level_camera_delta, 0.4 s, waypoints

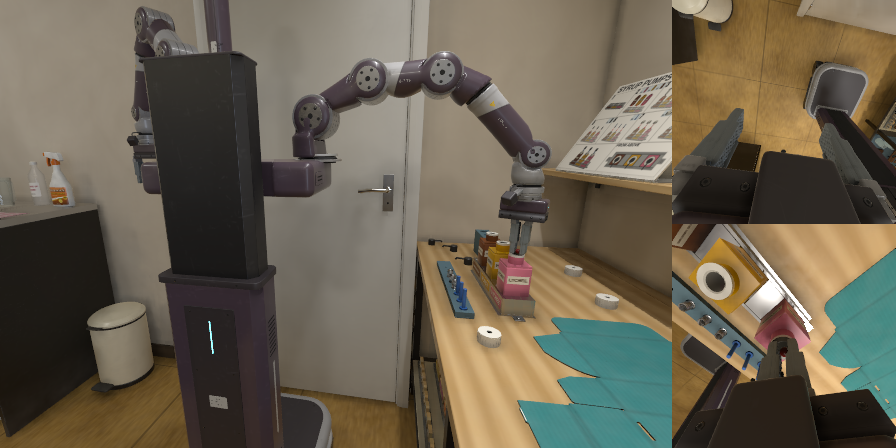R 445 235 726, 0 100 0, 75 0 -66, 10. L -643 94 1104, 0 100 0, 98 0 -19, 94. Base. Camera 394, 0 23 97, 100 1 0

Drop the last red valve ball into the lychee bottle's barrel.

R500501500500500500514 L500500500500500500500 B500500500
